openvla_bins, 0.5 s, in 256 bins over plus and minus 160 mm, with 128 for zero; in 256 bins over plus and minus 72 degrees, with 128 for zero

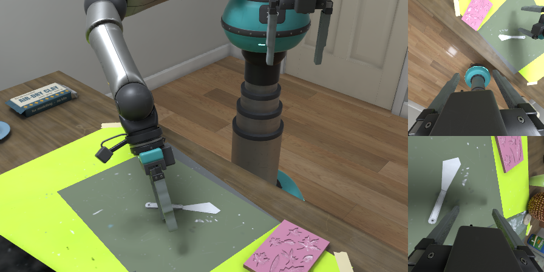R -69 156 863, 26 96 13, 23 7 -97, 80. L 171 -149 862, 0 84 55, -100 2 -3, 80. Camera 643, 0 -84 -55

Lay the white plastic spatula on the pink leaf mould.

123 114 165 163 152 129 255 128 128 128 128 128 128 255
